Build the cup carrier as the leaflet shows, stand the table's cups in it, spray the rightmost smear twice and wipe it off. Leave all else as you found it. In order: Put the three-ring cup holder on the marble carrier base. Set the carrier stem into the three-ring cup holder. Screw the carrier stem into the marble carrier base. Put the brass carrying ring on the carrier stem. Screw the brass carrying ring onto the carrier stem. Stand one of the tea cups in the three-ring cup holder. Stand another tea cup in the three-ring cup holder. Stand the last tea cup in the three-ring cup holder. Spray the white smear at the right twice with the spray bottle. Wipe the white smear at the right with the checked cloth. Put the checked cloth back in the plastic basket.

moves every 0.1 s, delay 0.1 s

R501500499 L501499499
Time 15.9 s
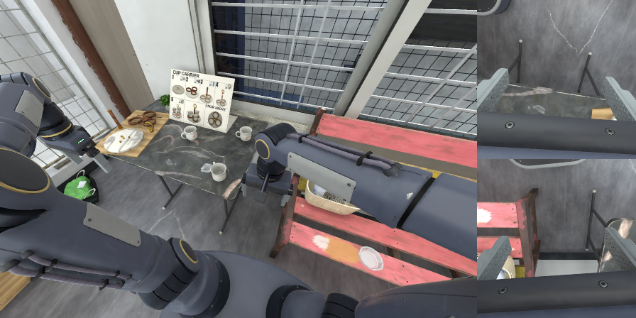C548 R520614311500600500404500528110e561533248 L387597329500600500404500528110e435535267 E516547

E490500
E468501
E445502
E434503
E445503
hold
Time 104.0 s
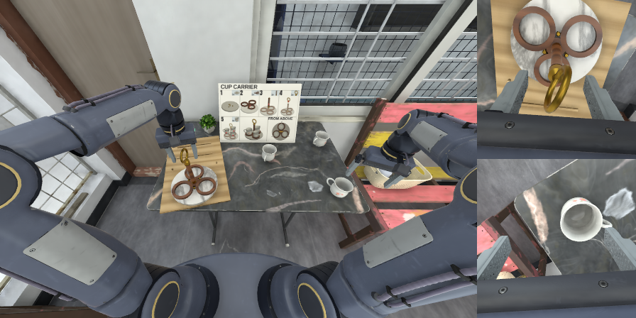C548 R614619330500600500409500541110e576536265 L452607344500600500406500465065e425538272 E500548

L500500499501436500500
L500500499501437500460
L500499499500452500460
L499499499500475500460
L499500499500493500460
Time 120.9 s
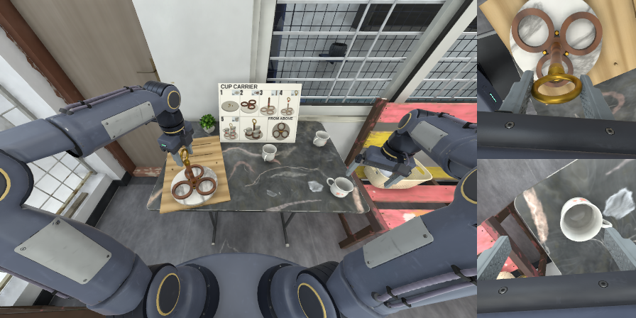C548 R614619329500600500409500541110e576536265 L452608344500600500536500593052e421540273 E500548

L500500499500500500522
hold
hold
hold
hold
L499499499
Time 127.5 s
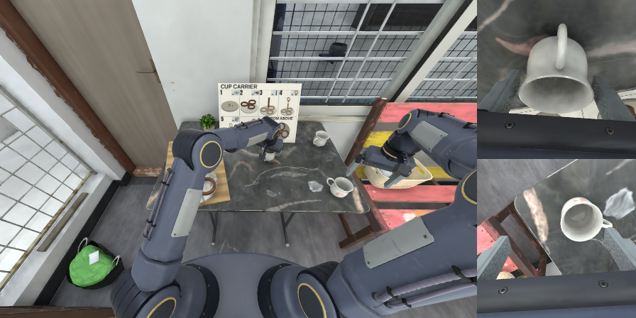C548 R613619329500600500409500541110e575536265 L539644390520591537412500548076e476566314 E500548

L499499499500500499460
L499499499500500500490
L499499499500500500490
L499496499500500500490
L499491499
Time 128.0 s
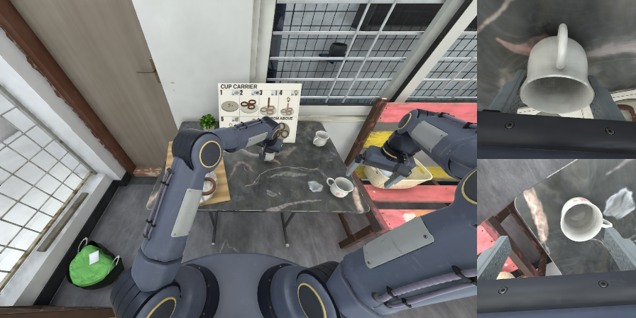C548 R613619329500600500409500541110e575536265 L539644390520591537412500548068e476566314 E500548

L499481499
L499470499
L497461499500501500500
L494458498500504500500
L486461496500510499500
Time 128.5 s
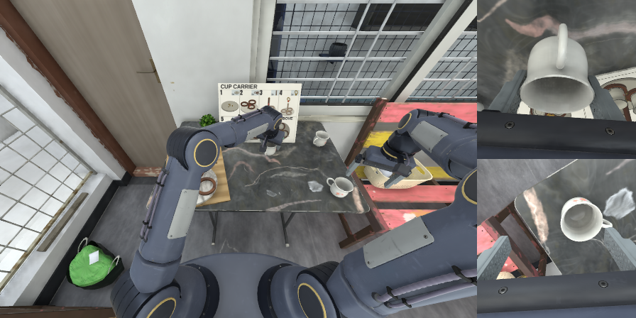C548 R613619329500600500409500541110e575536265 L539631390520591537413500549068e475563312 E500548

L476471493500519499500
L464482490500529500500
L456493486500536500500
L451497484500540500500
L448499483500542500500
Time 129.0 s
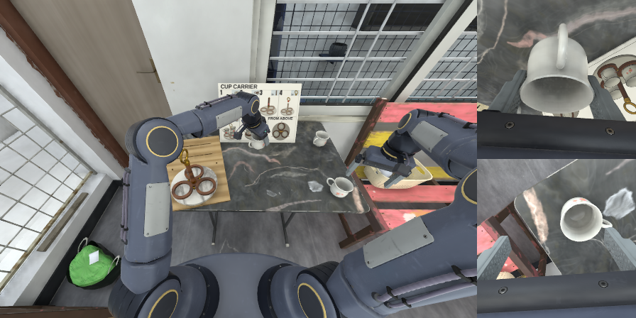C548 R613619329500600500409500541110e575536265 L523621385535590525442500582068e456557311 E500548

L448499484500542500500
L447500484500542500500
L447500483499541500500e465517507
L445500482499542500500e470518507
L445500482500542500500e476517506
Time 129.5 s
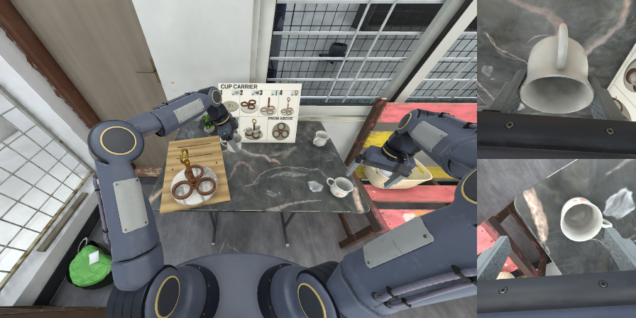C548 R613619329500600500409500541110e576536265 L497621377542590495512500599068e432562313 E500548

L445500482500541500500
L443500482500542501500
L443499483500542501500
L444500484500541501500
L444501485499541501500
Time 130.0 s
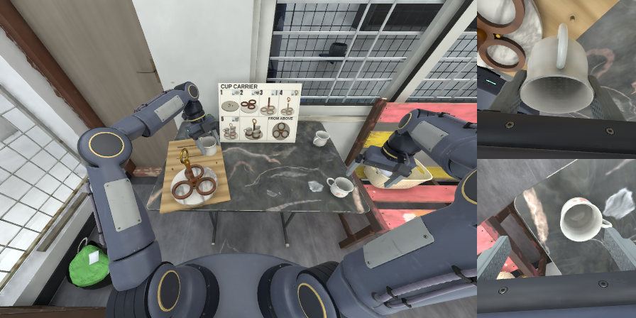C548 R614618329500600500409500541110e576536265 L469620369529591469575499566068e422568314 E500548

L450505485499537501500
L460510484499529501500
L473514484500520501500
L487514487500510500500
L496510492500504500500
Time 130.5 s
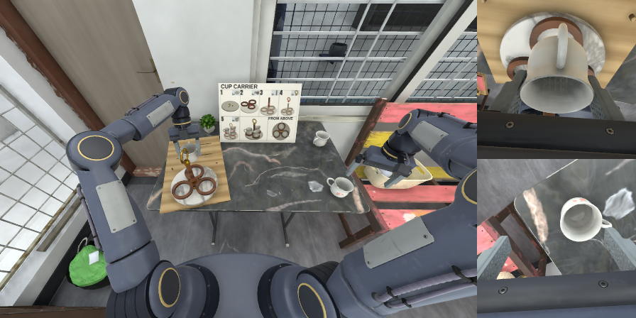C548 R614618329500600500409500541110e576536265 L449625361509591459598500521068e416569313 E500548

hold
L500500499
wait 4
L500500500
hold
hold
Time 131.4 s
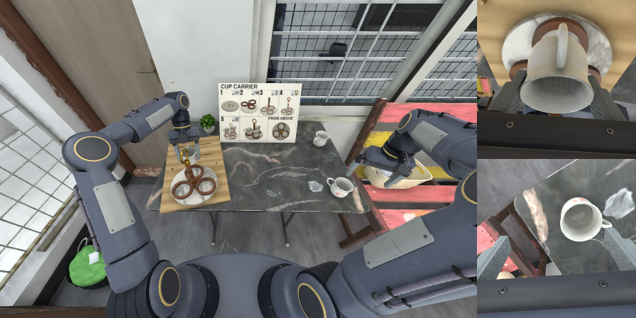C548 R614618329500600500409500541110e576536265 L449627360508590458598500519068e415569312 E500548

hold
L501502495
L502506491
L503510486
L504514484501501500500
L503516487
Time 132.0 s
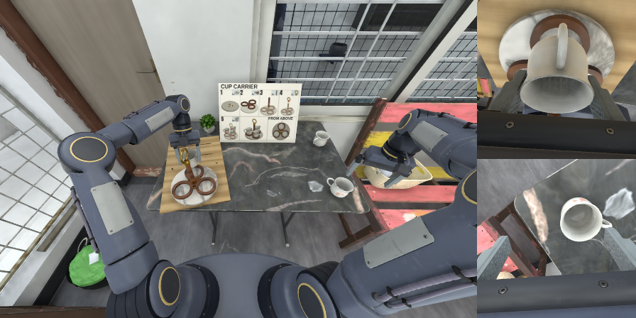C548 R614618329500600500409500541110e576536265 L449630357508590458598500519068e413568310 E500548

L502515492
L500513496
L500511498
L500507499
L500504500
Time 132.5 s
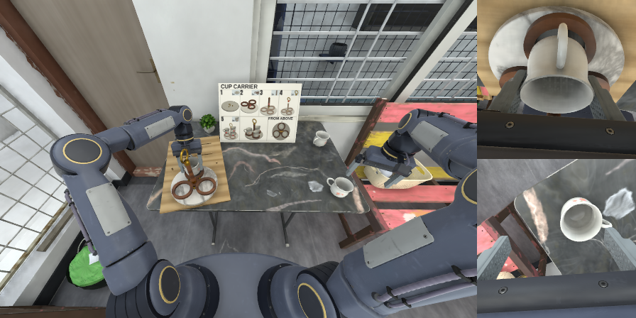C548 R614618329500600500409500541110e576536265 L450637354508591459598500518068e411568309 E500548

hold
L500500500
hold
hold
L500500499500500501516
hold
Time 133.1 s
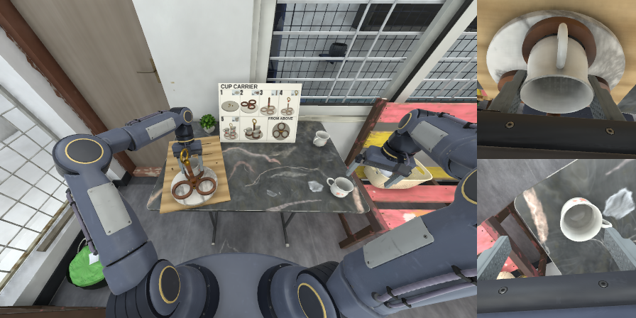C548 R614618329500600500409500541110e576536265 L450639354508591459598500518068e411569310 E500548

hold
hold
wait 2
R499500500501503499480 L499496501
R497501502501508498500 L499491503
R495502504502516497500 L499483506
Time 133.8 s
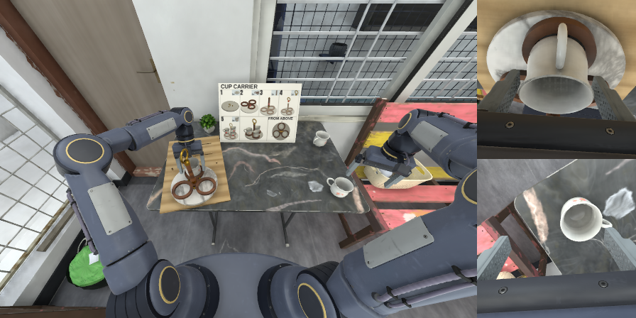C548 R613619329500600500409500542110e576536265 L450638354507591459598501518084e411569310 E500548

R493504507504526496500 L498475509500499500500
R492505509506533494500 L495471510500496500500
R490506510506538492500 L491471507501490501500
R488506511506541491500 L485477502502480502500
R489506511506541492500 L480486495503469503500
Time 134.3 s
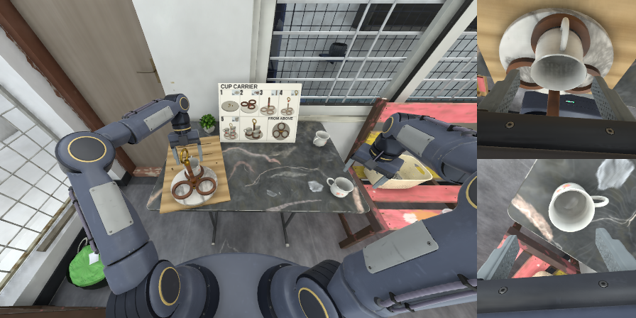C548 R610621333511599504439503579090e574536263 L448627358509591460597501525084e413567309 E500548

R489506510505541491500 L476493489504461504500
R488507509502541491500e472500530 L474496486505456504500e479477457
R488507508500541490500e464503539 L473497486505455504500e484476454
R488506508499541490500 L471497487504454504500
R488505506498539490500 L471496487503455505500
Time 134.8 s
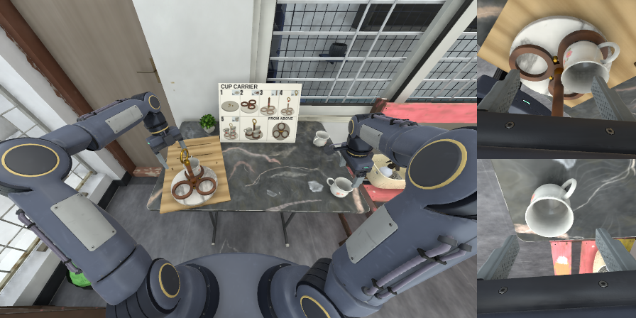C548 R604625339528596495507503600090e563536275 L437623354525594479560502580084e405556291 E500548

R488505505498537491500 L471496486502455505500
R490505504498531493500 L469496485501455506500
R494504503499522495500 L468497485499455506500
R497502502500513497500 L467497485498454506500
L468496485498455506500
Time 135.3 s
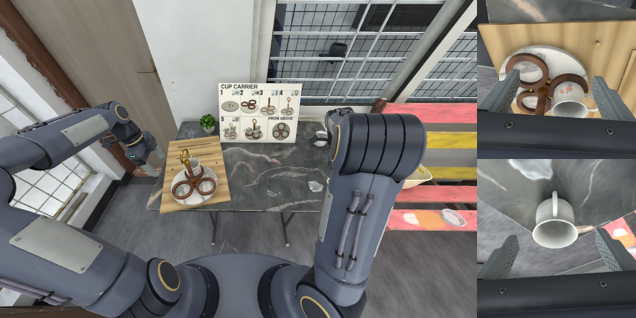C548 R599628342532591474561501579090e549542293 L421622347523597502484502599084e409545270 E500548

R500500499500501500500 L469496484498455506500
L470496484497455505500
L469497483496454504500
L468497482495455503500
L468496481494455502500
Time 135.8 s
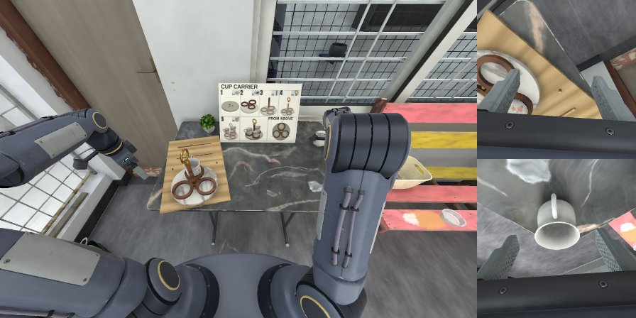C548 R599628342532591472565500576090e548543294 L405620340509599510418501557084e415539260 E500548

L468496482494455501500
L469496483494455501500
L472497483494458501500
L476498485495464501500
L483499489497474501500
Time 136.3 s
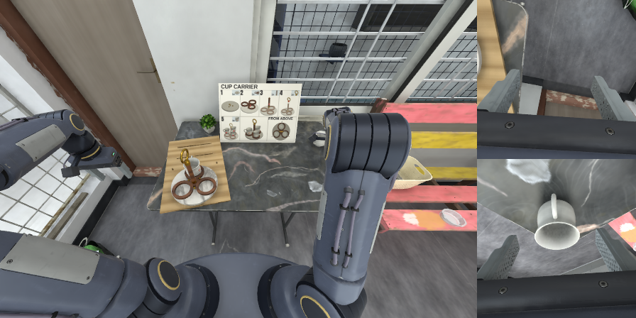C548 R599628342532591472564500577090e548543294 L389619331501600503402501482084e416539258 E500548

L490499493498485501500
L496499497499494500500
hold
hold
L501499499
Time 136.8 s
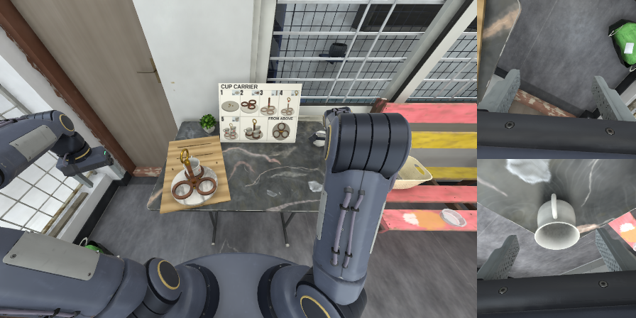C548 R599628342532591473564500577090e548543294 L384619328500600500410500457084e415539259 E500548

hold
hold
R501499499 L501499499
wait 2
R501500499 L501499499
hold
R501500499
R503502497
R506506494
R512511489
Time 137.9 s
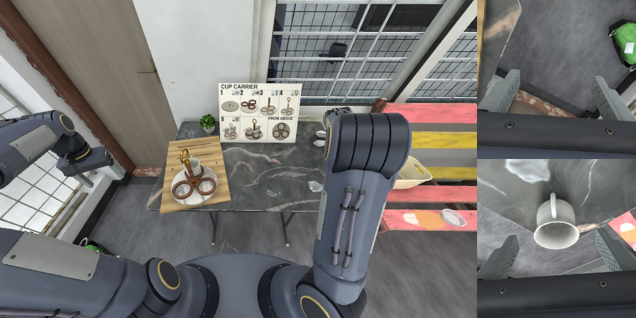C548 R599628342532591473564500577090e548543294 L384618328500600500410500457084e415539259 E500548

R516515486
R517519484500501500500
R515521485
R512521489
R510521491
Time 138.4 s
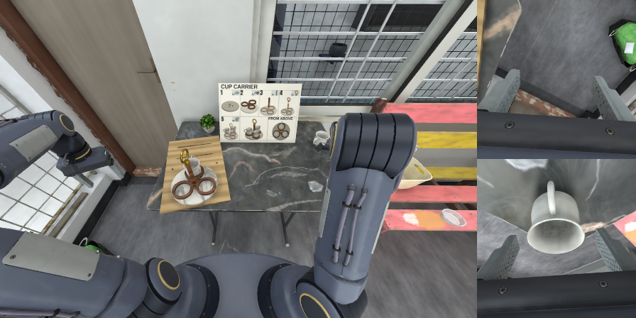C548 R606636336532591472565500576090e551544295 L384618328500600500410500457084e415539259 E500548

R506516494
R504511496
R502505498
hold
hold
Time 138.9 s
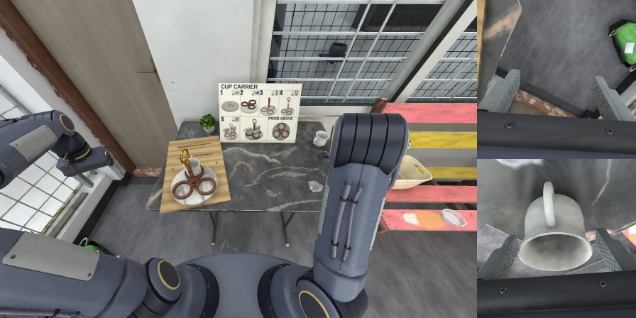C548 R609644333532590472565500576090e553546298 L384618328500600500410500457084e415539259 E500548

R500499499501500500460
R500499499501500500460
R500499499500500500460
R500500500500500500460
R500500500500500500460
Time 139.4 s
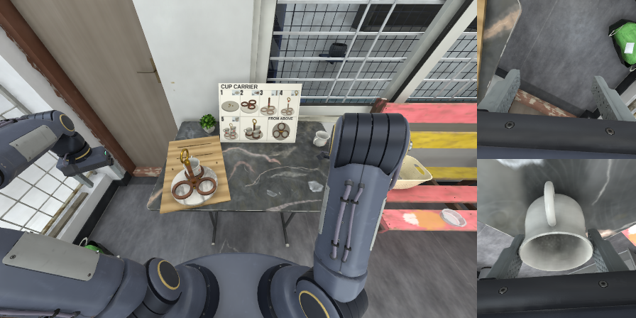C548 R609644333532591472565500576069e552545298 L384618328500600500410500457084e415539259 E500548

R500500499500500500490
R501499499500500500490
R500495499500500500490
R499489500500499500500
R491483500501493500500
R482480500500486500500
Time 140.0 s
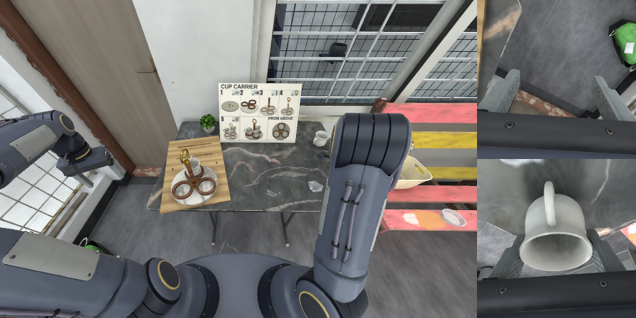C548 R609642333532591473565500576068e552545297 L384618328500600500410500457084e415539259 E500548

R468482500500476500500
R458487502500467500500
R451491504500461500500
R448492506500459500500
R447493506500459500500
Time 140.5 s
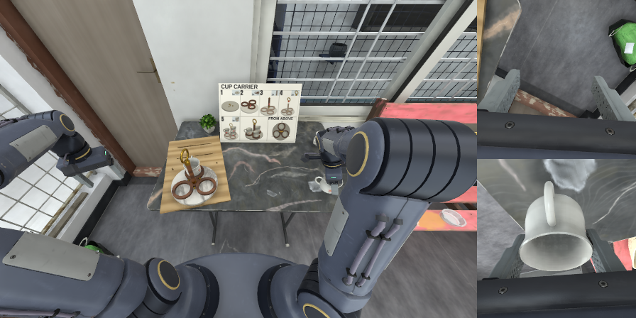C548 R592635335541591490524499597068e549536279 L384618328500600500410500457084e415539259 E500548

R447495505500460500500
R446495504500459500500
R444494505500458500500
R445493504500459500500
R444493503500459500500
